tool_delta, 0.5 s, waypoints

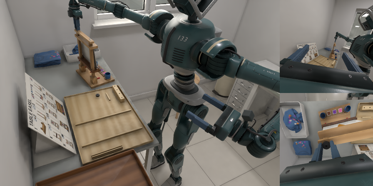R -392 515 1361, 0 100 0, 60 0 -80, 24. L 221 434 508, -77 -14 62, 63 0 78, 110. Base. Camera 876, 4 61 79, 100 -6 0

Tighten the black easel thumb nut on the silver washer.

R500500500500500544496 B500500500
